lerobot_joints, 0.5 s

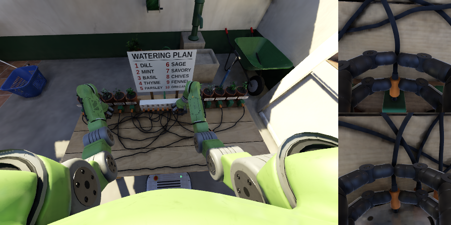R joints -4 22 6 79 146 139 46, 540 -89 44, -7 31 -95, 2 95 31, 0, tips 19 -8 132, 18 7 131, -18 11 130, -18 -11 130. L joints 25 23 25 51 131 130 18, 537 423 44, -7 0 -100, -2 100 0, 0, tips 18 9 130, 18 -5 132, -18 -11 130, -18 12 130. Torso joints 731. Base. Camera 101 -2 764, 53 -3 -85, -6 -100 0
{"right_j1.pos": -3.6, "right_j2.pos": 22.2, "right_j3.pos": 5.7, "right_j4.pos": 78.8, "right_j5.pos": 145.6, "right_j6.pos": 139.3, "right_j7.pos": 46.3, "right_grip.pos": 0, "right_thumb_x.pos": 19.0, "right_thumb_y.pos": -7.9, "right_thumb_z.pos": 131.7, "right_index_x.pos": 18.4, "right_index_y.pos": 6.7, "right_index_z.pos": 131.4, "right_middle_x.pos": -18.4, "right_middle_y.pos": 11.3, "right_middle_z.pos": 129.6, "right_ring_x.pos": -18.4, "right_ring_y.pos": -11.4, "right_ring_z.pos": 130.0, "left_j1.pos": 25.4, "left_j2.pos": 23.4, "left_j3.pos": 25.1, "left_j4.pos": 51.4, "left_j5.pos": 131.2, "left_j6.pos": 130.1, "left_j7.pos": 18.2, "left_grip.pos": 0, "left_thumb_x.pos": 18.0, "left_thumb_y.pos": 9.1, "left_thumb_z.pos": 129.8, "left_index_x.pos": 18.4, "left_index_y.pos": -5.5, "left_index_z.pos": 131.9, "left_middle_x.pos": -18.4, "left_middle_y.pos": -10.7, "left_middle_z.pos": 129.6, "left_ring_x.pos": -18.4, "left_ring_y.pos": 12.2, "left_ring_z.pos": 129.7, "t1.pos": 731.4, "forward.pos": 0.0, "left.pos": 0.0, "turn_left.pos": 0.0}

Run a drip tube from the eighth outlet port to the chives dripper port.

{"right_j1.pos": -3.6, "right_j2.pos": 22.8, "right_j3.pos": 5.4, "right_j4.pos": 78.2, "right_j5.pos": 146.1, "right_j6.pos": 138.6, "right_j7.pos": 46.7, "right_grip.pos": 0, "right_thumb_x.pos": 18.0, "right_thumb_y.pos": 12.8, "right_thumb_z.pos": 113.7, "right_index_x.pos": 18.4, "right_index_y.pos": -24.3, "right_index_z.pos": 104.2, "right_middle_x.pos": -18.4, "right_middle_y.pos": -15.8, "right_middle_z.pos": 107.5, "right_ring_x.pos": -18.4, "right_ring_y.pos": 16.7, "right_ring_z.pos": 107.2, "left_j1.pos": 25.2, "left_j2.pos": 24.2, "left_j3.pos": 24.6, "left_j4.pos": 50.9, "left_j5.pos": 131.5, "left_j6.pos": 129.6, "left_j7.pos": 18.6, "left_grip.pos": 0, "left_thumb_x.pos": 18.8, "left_thumb_y.pos": -10.3, "left_thumb_z.pos": 114.9, "left_index_x.pos": 18.4, "left_index_y.pos": 24.5, "left_index_z.pos": 103.8, "left_middle_x.pos": -18.4, "left_middle_y.pos": 17.0, "left_middle_z.pos": 108.2, "left_ring_x.pos": -18.4, "left_ring_y.pos": -15.7, "left_ring_z.pos": 108.3, "t1.pos": 731.4, "forward.pos": 0.1, "left.pos": 0.0, "turn_left.pos": 0.0}
